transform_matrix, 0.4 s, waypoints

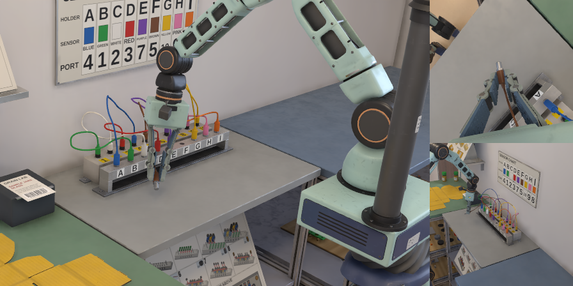R 510 176 86, -6 18 -98, 56 82 12, 14. Base. Camera -614 1305 855, 59 -70 -39, -74 -67 9
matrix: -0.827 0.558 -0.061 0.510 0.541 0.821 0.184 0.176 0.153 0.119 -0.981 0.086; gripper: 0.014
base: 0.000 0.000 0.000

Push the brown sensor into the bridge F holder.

matrix: -0.888 0.372 0.271 0.529 0.397 0.917 0.045 0.110 -0.232 0.148 -0.961 0.127; gripper: 0.000
